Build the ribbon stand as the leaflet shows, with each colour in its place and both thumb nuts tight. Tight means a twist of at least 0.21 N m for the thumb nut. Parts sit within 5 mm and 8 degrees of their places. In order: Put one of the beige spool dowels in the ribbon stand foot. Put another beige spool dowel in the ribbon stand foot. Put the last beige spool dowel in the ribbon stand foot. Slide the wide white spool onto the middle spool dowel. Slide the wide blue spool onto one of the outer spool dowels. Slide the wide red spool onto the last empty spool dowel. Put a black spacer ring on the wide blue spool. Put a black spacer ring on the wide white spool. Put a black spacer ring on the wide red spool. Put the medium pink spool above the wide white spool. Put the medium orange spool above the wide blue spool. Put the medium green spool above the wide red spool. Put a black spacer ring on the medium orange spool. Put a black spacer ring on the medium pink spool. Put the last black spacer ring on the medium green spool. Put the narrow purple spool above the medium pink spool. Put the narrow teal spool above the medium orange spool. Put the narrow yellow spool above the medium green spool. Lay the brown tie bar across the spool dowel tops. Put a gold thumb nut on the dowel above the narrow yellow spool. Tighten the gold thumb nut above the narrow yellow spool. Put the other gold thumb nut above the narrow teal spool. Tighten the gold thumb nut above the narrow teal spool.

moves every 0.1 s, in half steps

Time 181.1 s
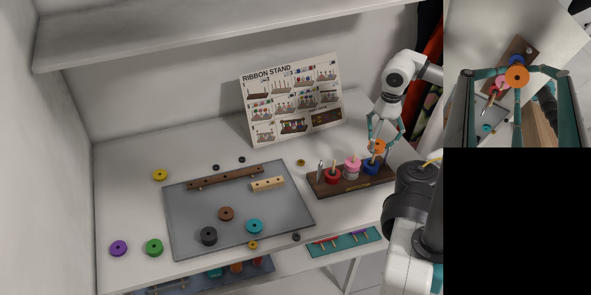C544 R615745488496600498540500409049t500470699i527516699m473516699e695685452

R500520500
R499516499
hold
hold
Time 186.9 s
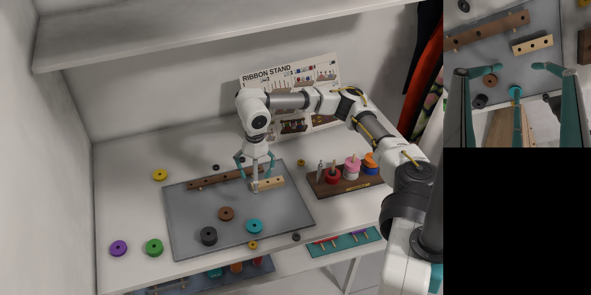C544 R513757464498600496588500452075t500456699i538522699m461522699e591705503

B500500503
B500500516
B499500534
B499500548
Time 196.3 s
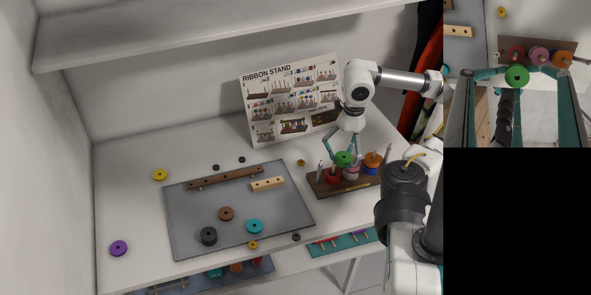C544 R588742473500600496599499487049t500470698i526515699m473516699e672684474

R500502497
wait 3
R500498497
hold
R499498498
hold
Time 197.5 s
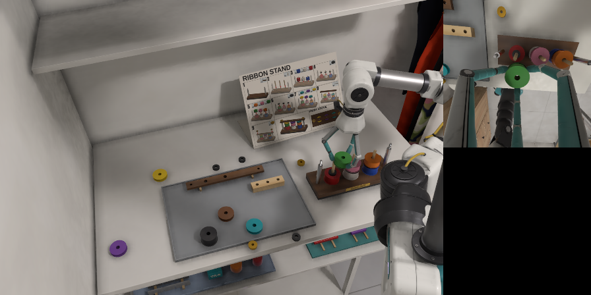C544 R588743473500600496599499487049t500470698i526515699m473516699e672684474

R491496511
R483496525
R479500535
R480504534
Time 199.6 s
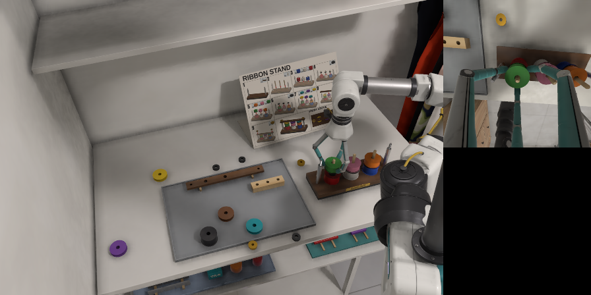C544 R583758481500600496599499487049t500470698i526516699m473516699e668685478

R499532498t500504499i494496499m506497499
R498518497t500499500i501500500m499500500
Ri501500500m499500500
Rt500498500i501500500m498500500
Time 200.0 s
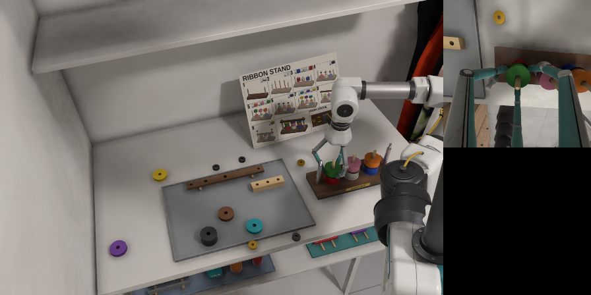C544 R583763481500600496599499487052t500469698i529517699m472518699e668685478

R500498497t500497500m498501500
Rt500494500i504501500m495502500
Rt500492501i506503500m494503500
Ri506503500
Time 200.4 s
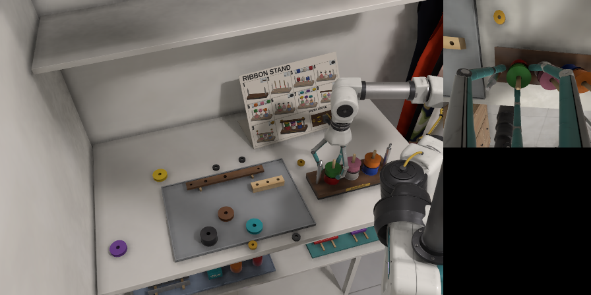C544 R583763481500600496599499487063t500462699i533519699m467520699e668685478

Ri503502500
Rt500499500
R500494497t500499500
R500490497
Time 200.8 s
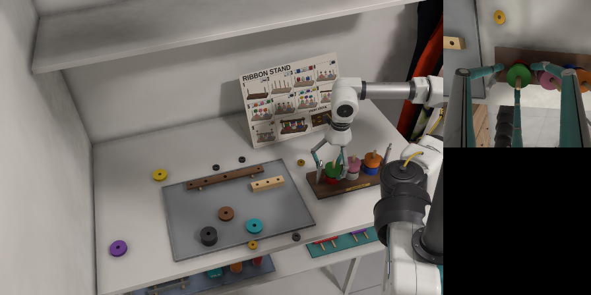C544 R583763481500600496599499487069t500459699i536521699m465521699e668685478

R500472497
R500454497m499500500
R502430496e503502498
R502416496
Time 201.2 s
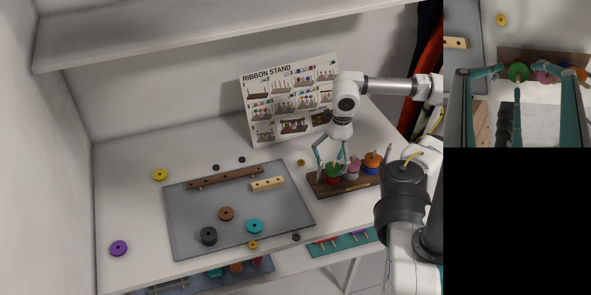C544 R583755481500600496599500487070t500459699i536521699m464521699e668685478

R500412497
R500416497
R500440497
hold
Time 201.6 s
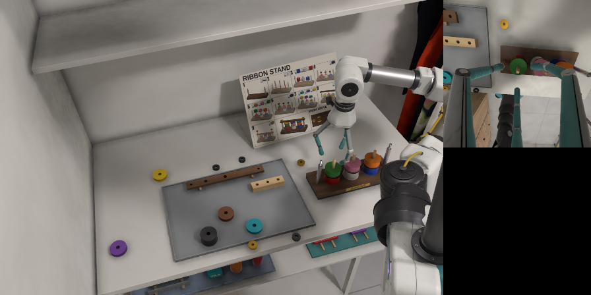C544 R583744481500600496599500487070t500459699i536521699m464521699e667684478

R500486497
hold
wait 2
Rt500498501i501501501m498501501
Rt500487503i511506503m489506503
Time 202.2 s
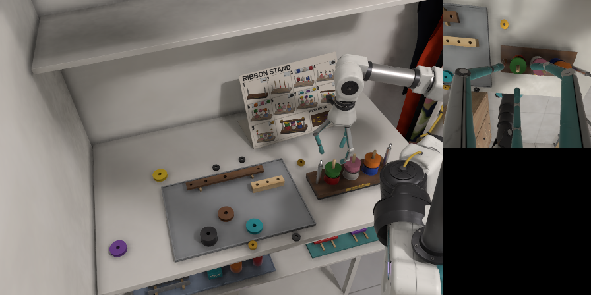C544 R583742481500600496599499487070t500459699i536521699m464521699e667684479

Rt500470504i527515504m473516504
Rt500456500i538522500m462522500
Rt500466498i534519497m466519497
Rt500479496i519511496m481511496
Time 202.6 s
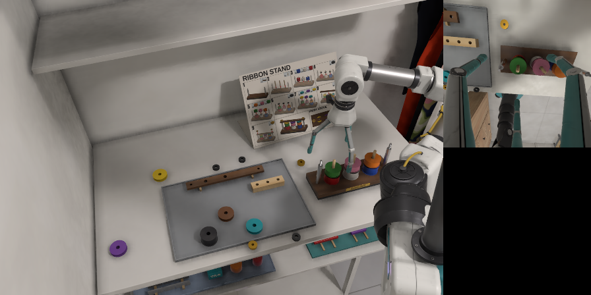C544 R583742481500600496599499487152t500417702i571541702m429541702e667684479

hold
Rt500496499
hold
R497494492t500505500i496498500m504498500
R486484481t500511500i491495500m509495500
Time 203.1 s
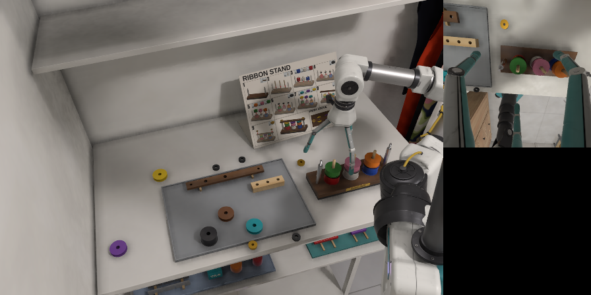C544 R583742480500600496599499487175t500405700i582547700m418547699e667684479

R474474467t500511500i490494500m510494500e477484519
R461464457t500511500i490494500m510494500e464478529
R459462453t500511500i490494500m510494500e457482533
R461466457t500511500i490494500m510494500e459488532
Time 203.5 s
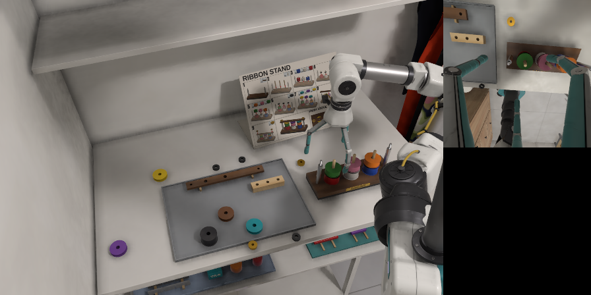C544 R578737475500600496599500487143t500422700i568539700m432539700e661681484

R471474467t500511500i490494500m510494500e471488521
Rt500511500i490494500m510494500
R495490489t500511500i490494500m510494500
Rt500511500i490494500m510494500
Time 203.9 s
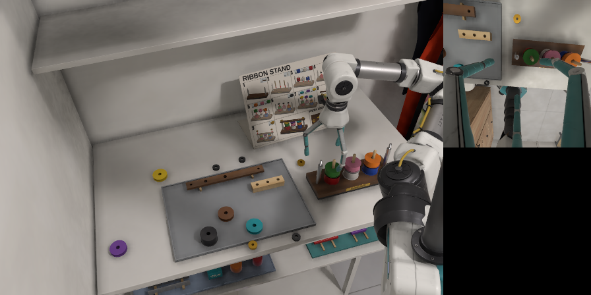C544 R574735471500600496599499487113t500437700i554531700m446531700e656680487

Rt500511500i490494500m510494500
Rt500511500i489494500m510494500
Rt500512500i489494500m510494500
Rt500512493i489494490m511494491 B500501499
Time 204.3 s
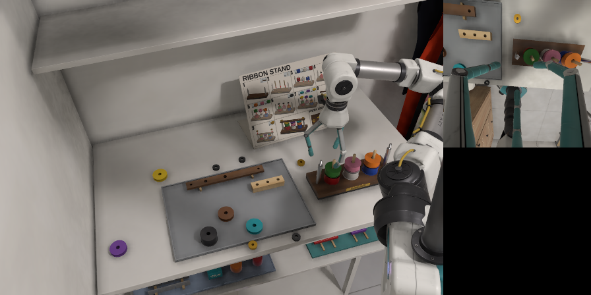C544 R574734471500600496599499487082t500452700i540523700m459523700e656680487

Rt500512482i489494479m511494481 B495508490
Rt500512471i490494471m510494471 B489519476
Rt500511477i493496479m508496478 B485528467
Rt500503499i497499499m503498499 B487526469
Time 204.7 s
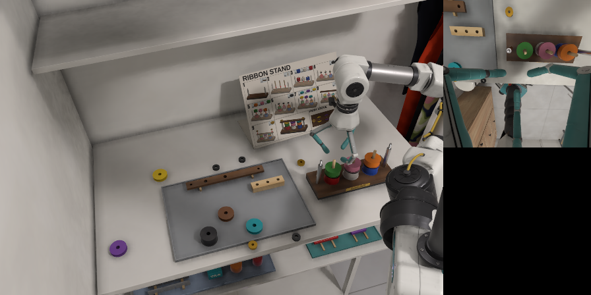C544 R583735466500600496598500481045t500470670i525514669m475514670e665680476

Rt500500497i501501498m499500498 B492515483
Rt500499501i497498496m499500501
R501506513t500506496i491494491m507496496
Rt500500497i500500499m499501497
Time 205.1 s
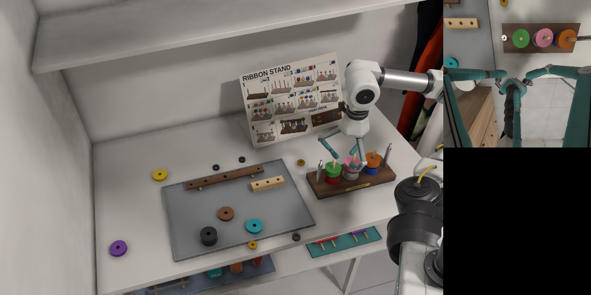C544 R586734460500600496598499479040t500472671i521512666m476513671e670680469

Rt500499499i501500501m499501499
Rt500499498i505503502m498501498
hold
hold
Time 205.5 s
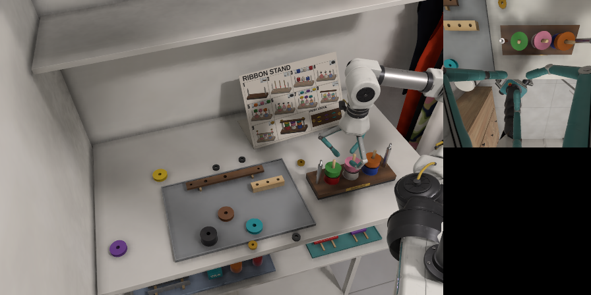C544 R586735462500600496598499479042t500472668i523513667m476513668e670680470

hold
hold
hold
R476522497
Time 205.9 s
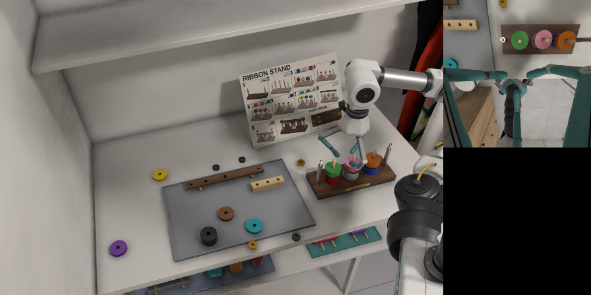C544 R586735461500600496598499479042t500473667i524514667m476513667e669680470

R449548494
R424576492
R409592489
R405598476
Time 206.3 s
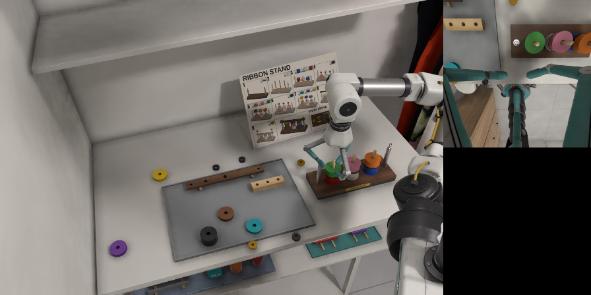C544 R574747460500600496598499479042t500473667i524514667m476513667e659683478

R405600464
R412600444
R419598428
R430592410
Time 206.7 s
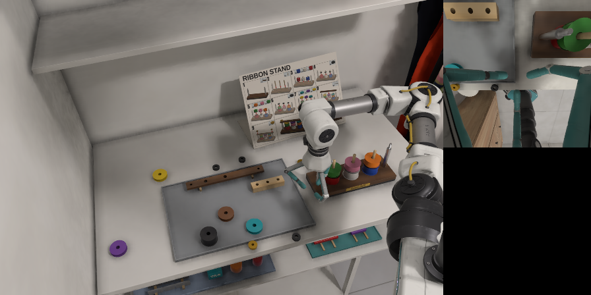C544 R560764452500600496598499479042t500473667i524514667m476513667e640695489

R436586399
R445582391
R451576392e384582510
R459564404
